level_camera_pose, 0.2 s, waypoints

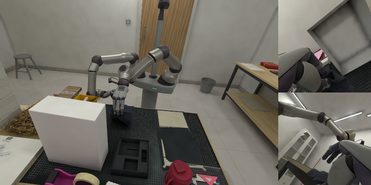R -106 647 966, 79 40 -46, 32 -92 -24, 69, tips 16 9 137, 26 94 138, 6 94 138, -16 95 134. L -88 491 611, -3 94 -35, 5 35 93, 0, tips 16 -39 137, 23 -55 138, 5 -55 138, -12 -52 134. Camera 654, 4 50 86, 100 -7 0
R473662491579540454532408476069t500500500i500500500m500500500r500500500 L478623403497594465505535593000t500500500i500500500m500500500r500500500

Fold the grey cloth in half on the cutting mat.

R479666487580537452529407476069 Lt506461482i498523489m500512493
